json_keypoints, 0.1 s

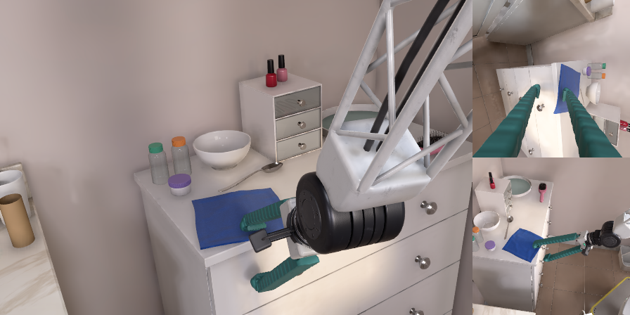R 670 449 802, 62 43 -66, 59 30 75, 84. Camera -26 250 1342, 86 28 -42, 28 -96 -8
{"arm": {"points": [595.9, 397.6, 880.9, 639.3, 433.6, 762.8, 700.7, 465.0, 841.2]}}

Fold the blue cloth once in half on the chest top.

{"arm": {"points": [586.6, 393.4, 879.0, 628.9, 429.1, 760.7, 690.6, 460.5, 837.2]}}
